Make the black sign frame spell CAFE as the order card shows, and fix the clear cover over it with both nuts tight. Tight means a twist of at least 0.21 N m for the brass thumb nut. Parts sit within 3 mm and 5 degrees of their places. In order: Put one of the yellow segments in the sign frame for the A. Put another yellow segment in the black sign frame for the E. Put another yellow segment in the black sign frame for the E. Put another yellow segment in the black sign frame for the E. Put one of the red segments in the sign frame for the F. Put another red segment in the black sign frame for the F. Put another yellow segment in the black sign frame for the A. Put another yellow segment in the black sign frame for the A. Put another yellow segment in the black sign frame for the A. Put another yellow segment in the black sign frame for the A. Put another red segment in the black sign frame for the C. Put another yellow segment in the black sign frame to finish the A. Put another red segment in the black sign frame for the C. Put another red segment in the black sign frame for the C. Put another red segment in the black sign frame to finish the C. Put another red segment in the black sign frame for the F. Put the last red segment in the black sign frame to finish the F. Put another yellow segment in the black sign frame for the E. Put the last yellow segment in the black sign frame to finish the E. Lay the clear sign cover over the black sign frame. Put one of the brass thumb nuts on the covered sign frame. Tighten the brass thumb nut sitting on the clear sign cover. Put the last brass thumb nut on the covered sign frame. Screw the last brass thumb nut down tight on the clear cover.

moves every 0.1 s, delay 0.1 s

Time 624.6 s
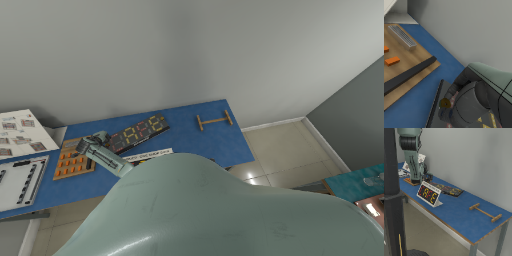C559 R352701345499600501459499591009t520537648i521575650m508554576r487552567e445646278

hold
R500500500500502500500
R500500500500503500500
hold
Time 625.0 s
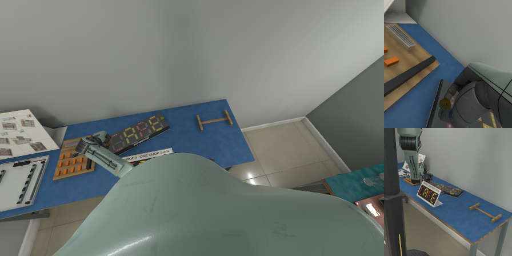C559 R352701345499600501462499592009t520537648i521575650m508554576r487552567e445645278

R500500500500502500500
R500500500500502500500
R500500500500502499500
R500500500499503499500
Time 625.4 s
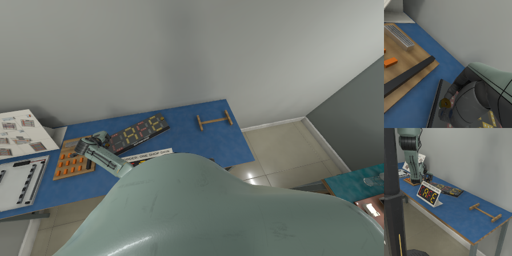C559 R352701345499600501463499593009t520537648i521575650m508554576r487552567e444645278

hold
R501500500500502500500
R501499500500502500500
R500500500500503500500
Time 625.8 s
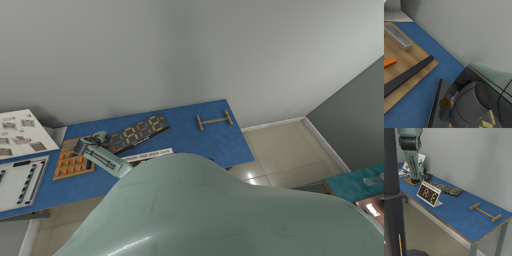C559 R352701345500600500466500594009t520537648i521575650m508554576r487552567e444645278

R500500500
R500499500500502500500
R500500500500502500500
R500500500500502500500
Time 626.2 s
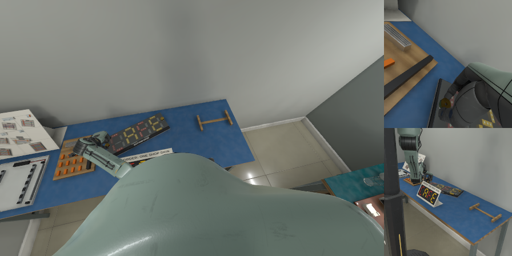C559 R352701345499600500468500595009t520537648i521575650m508554576r487552567e443644278

R500500500500503500500
hold
R500499500500503500500
R500499500500505500500
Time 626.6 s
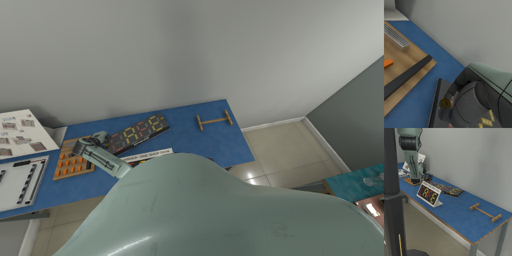C559 R352701345499600500471499596009t520537648i521575650m508554576r487552567e443644278

R500500500500505500500
R500500500500505500500
R500500500500505500500
R500500500500505500500
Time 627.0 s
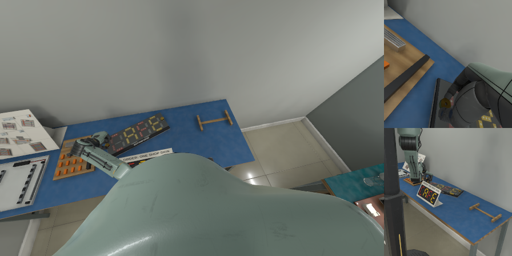C559 R352701345499600501477499597010t520537648i521575650m508554576r487552567e441643278

R500500500500505500500
hold
R500500500500503500500t511524492
hold
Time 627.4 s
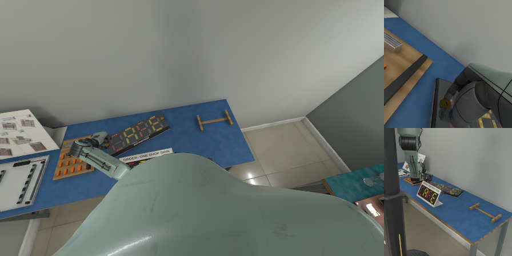C559 R352701345499600501481499598010t519537648i521575650m508554576r487552567e440643278

R501500500499502500500
R501500500499503500500
R500500500500503499500
hold
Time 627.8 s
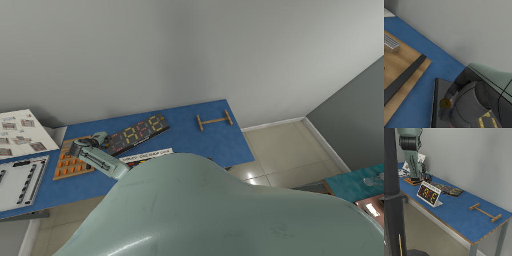C559 R352701345499600500484500599010t520537648i521575650m508554576r487552567e439642278

R500500500500502500500
R501500500500503500500
R500500500500499500500
hold
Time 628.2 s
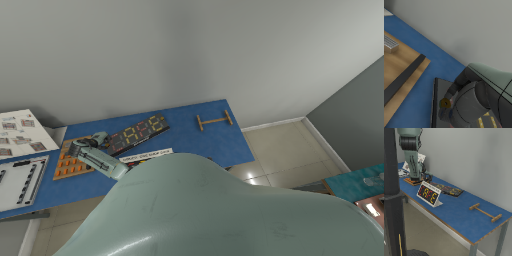C559 R352701345500600500485499599010t520537648i521576650m508554576r487552567e439642278

hold
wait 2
Rt506514496i501488496
Rt501501500i500499500
Rt500499500i500501500
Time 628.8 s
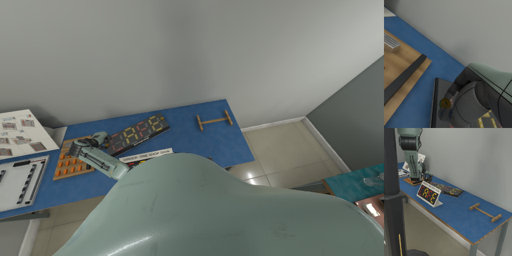C559 R352701345499600500483499599011t519536648i521576650m508554576r487552567e440642278

hold
Rt501500500i500501500
Rt501499500
R500499500t501496500i499504500
Rt501491500i499509500m500499506r500498505
Rt500489500i499512500m500498509r500497508
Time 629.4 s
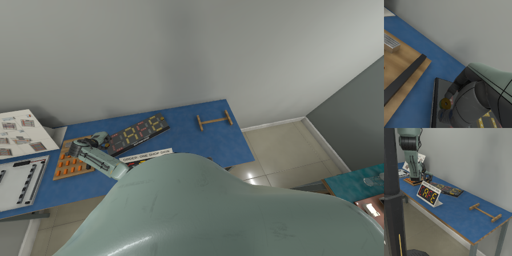C559 R352701345499600500484500599017t520532648i521580650m508554576r487552567e439642278

R500500500t499489500i499512500m500498509r500498509
Rt499489500i499510500m499500507r500499507
Rt500489500i500510500
Rt500489500i500510500m500500503r500500502
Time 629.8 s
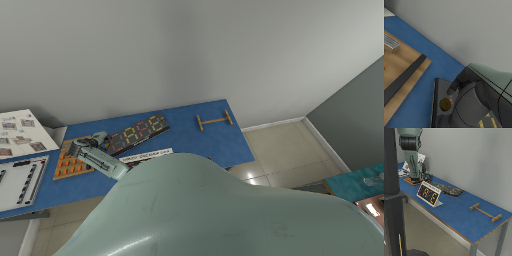C559 R352701345500600500484500599037t519518648i519595650m508552587r487549578e439642278

Rt500489500i500511500r500500501
Rt500489500i500511500r500500501
Rt500489500i500511500
Rt500489500i500510500
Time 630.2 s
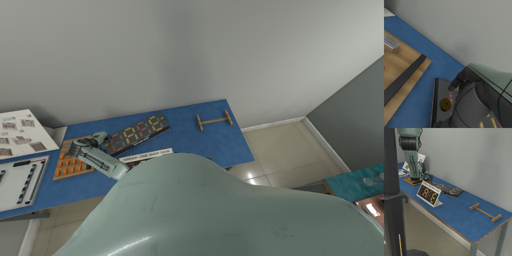C559 R352701345499600500484500599056t519505649i519608650m508552589r487549579e439642278

Rt500489500i500510499
Rt500490499i500509498
Rt500493499i500507499
hold
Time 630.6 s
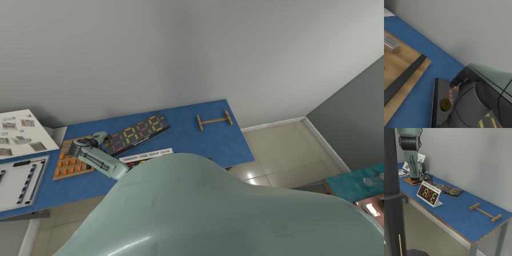C559 R352701345499600500484500599079t519490648i519623649m508552589r487549579e439642278

hold
hold
hold
R500499500
R500497500
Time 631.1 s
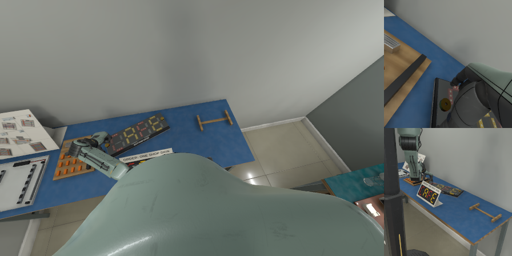C559 R352701345500600500484500599082t519487648i519624649m508552589r487549579e439642278

R501493500
R501487500
R500480499
R500472499
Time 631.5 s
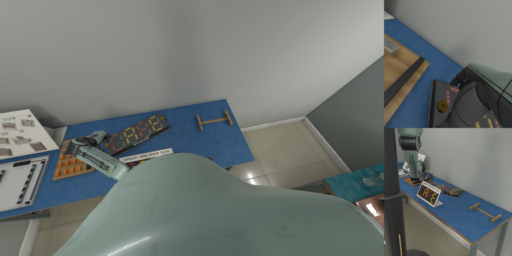C559 R352697345499600500484499599082t519487648i519624649m508552589r487549579e440642278

R499466496
R496462490500499499500
R494462483500497499500
R491465476500494499500
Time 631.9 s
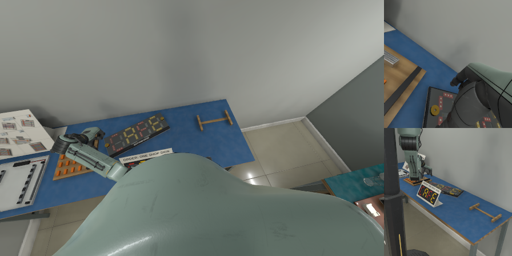C559 R350679340499600501482499598082t519487648i519624649m508552589r487549579e438641277

R490470470499491499500
R488474466499490499500
R488478465500491500500
R488479465500491500500
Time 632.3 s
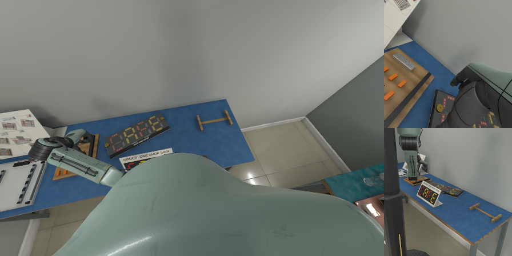C559 R345667326499600501468499595082t519487648i519624649m508552589r487549579e436641272

R489480468499491499500
R490482472499492499500
R491485476499494500500
R493487480499495500500
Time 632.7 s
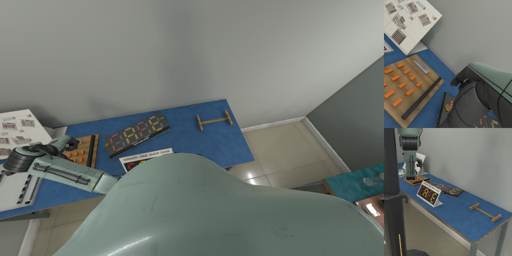C559 R341659313500600500457500590082t519487648i519624649m508552589r487549579e433640268

R494490484500496500500
R496493488500497500500
R498495492499498500500
R499498497
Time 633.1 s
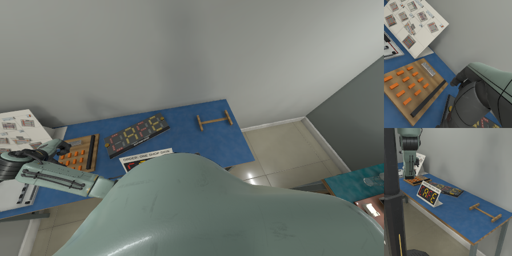C559 R339655308500600500453500588082t519487648i519624649m508552589r487549579e431639266

hold
hold
hold
hold
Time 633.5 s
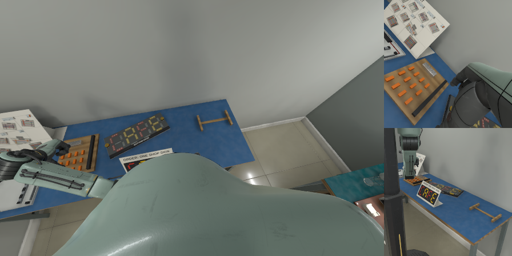C559 R339655307500600500453500588082t519487648i519624649m508552589r487549579e431639266

hold
hold
hold
hold
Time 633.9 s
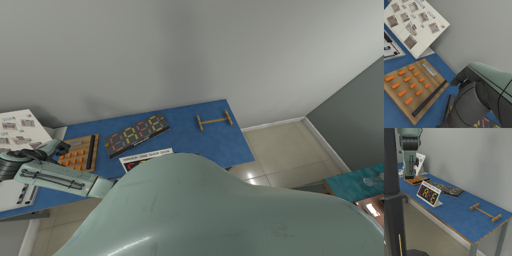C559 R339655307500600500453500588082t519487648i519624649m508552589r487549579e431639266

hold
hold
hold
hold
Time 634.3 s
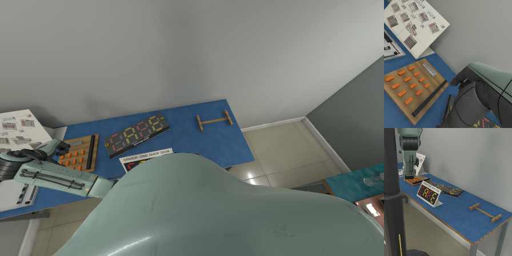C559 R339655307500600500453500588082t519487648i519624649m508552589r487549579e431639266

done
